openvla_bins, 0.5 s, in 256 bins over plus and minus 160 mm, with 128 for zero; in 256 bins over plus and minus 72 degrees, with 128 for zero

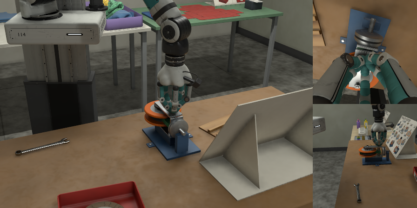R 54 13 1165, 0 90 44, -96 -12 24, 0, tips 0 -7 145, 8 -2 145, 5 7 146, -5 8 145, -9 -2 145. Camera 664, 1 -89 -45

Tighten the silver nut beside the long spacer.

128 126 126 128 128 128 18 128 118 130 139 124 132 134 137 131 122 137 131 117 125 131
